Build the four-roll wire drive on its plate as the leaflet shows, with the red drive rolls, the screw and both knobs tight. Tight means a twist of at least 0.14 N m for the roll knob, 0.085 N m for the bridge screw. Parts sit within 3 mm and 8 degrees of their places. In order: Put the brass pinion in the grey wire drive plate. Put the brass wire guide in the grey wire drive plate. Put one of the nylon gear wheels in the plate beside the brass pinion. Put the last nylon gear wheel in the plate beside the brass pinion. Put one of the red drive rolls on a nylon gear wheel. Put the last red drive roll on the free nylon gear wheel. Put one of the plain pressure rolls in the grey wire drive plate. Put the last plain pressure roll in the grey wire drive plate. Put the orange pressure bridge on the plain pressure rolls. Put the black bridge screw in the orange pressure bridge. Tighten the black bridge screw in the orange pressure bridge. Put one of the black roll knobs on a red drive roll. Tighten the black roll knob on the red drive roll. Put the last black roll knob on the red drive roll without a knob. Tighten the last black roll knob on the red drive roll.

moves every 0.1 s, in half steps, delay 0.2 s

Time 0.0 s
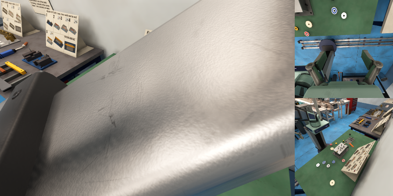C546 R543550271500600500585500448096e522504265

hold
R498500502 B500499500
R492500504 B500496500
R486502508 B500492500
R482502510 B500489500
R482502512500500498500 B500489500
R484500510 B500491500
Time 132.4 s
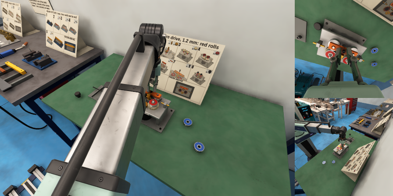C546 R501601362500600500600500494016e496547338

hold
hold
R500502500500500500492
R500502500500500500492
R500502500500500500492
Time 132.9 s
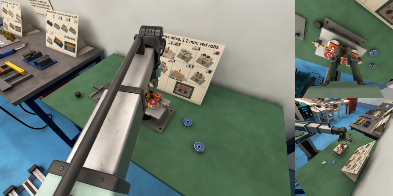C546 R501603362500600500600500498016e496549338

R500502500500502500493
hold
hold
R500502500500502500497
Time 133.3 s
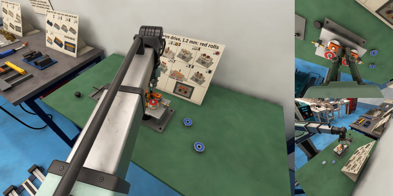C546 R501603362500600500600500498009e495549338

R500502500500516500500
R500504500500532500500
R502504500500544500500
R502504500500548500500
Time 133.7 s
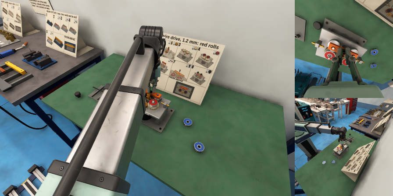C546 R501603362500600500600500493008e495549338

R502504500500548500500
R502504500500550500500
R502504500500550500500
R502504500500550500500
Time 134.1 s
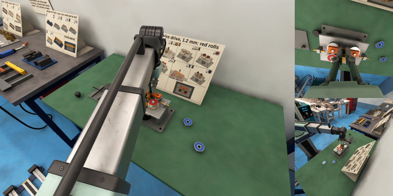C546 R501603362500600500594500466008e496549338

R502504500500550500500
R502504500500550500504
R502504500500550500500
R500504498500548500500
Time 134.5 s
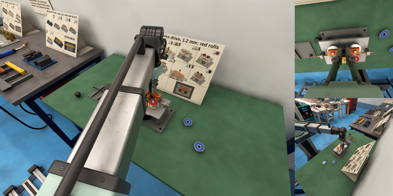C546 R502603362500600500580500441009e496549338

R500504498500534500500
hold
R500504500
hold
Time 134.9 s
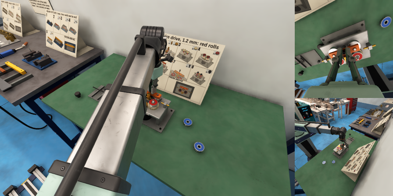C546 R502603361500600500564500423009e496549337

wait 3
R500504500500502500515
R500504500500502500507
hold
hold
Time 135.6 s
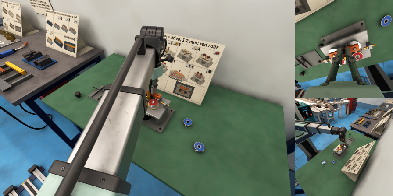C546 R502603361500600500563500422010e496549337

hold
hold
hold
hold
